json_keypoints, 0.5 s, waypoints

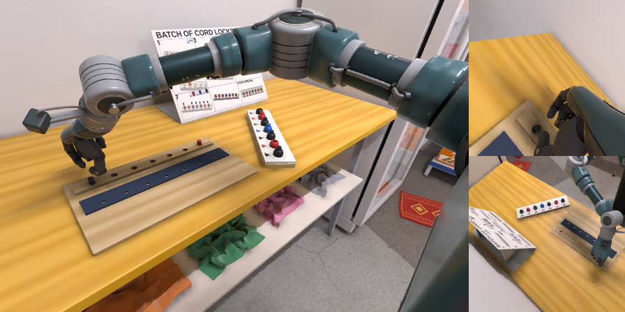R 646 142 43, 0 0 -100, 97 23 0, 12, tips 18 28 107, 17 66 108, 6 43 74, -10 40 66, -22 39 59. Base. Camera 138 249 367, 57 -62 -53, -71 -70 4
{"arm": {"points": [646.5, 142.7, 163.3, 630.6, 138.5, 43.3, 661.6, 145.9, 43.2], "thumb": [17.7, 28.0, 106.5], "index": [17.5, 66.2, 108.0], "middle": [6.3, 43.5, 74.3], "ring": [-9.6, 40.3, 66.1], "little": [-21.6, 39.1, 59.4]}, "base": [0.0, 0.0, 0.000]}

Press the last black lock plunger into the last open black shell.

{"arm": {"points": [646.8, 143.0, 155.2, 631.1, 139.3, 35.2, 661.9, 146.6, 35.1], "thumb": [17.6, 27.8, 106.5], "index": [17.5, 66.1, 108.0], "middle": [6.2, 43.6, 74.4], "ring": [-9.6, 40.3, 66.2], "little": [-21.5, 39.2, 59.4]}, "base": [0.0, 0.0, -0.001]}
